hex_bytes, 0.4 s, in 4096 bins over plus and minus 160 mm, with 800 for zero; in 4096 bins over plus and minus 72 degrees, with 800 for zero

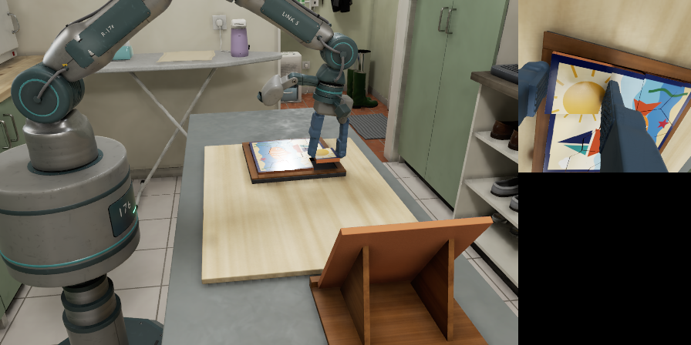R 129 428 991, -18 98 -3, -98 -19 -11, 57. Base. Camera 1355, -1 44 90, 100 2 0

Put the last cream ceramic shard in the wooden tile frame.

7F77DE8BF8008008006F1800800800
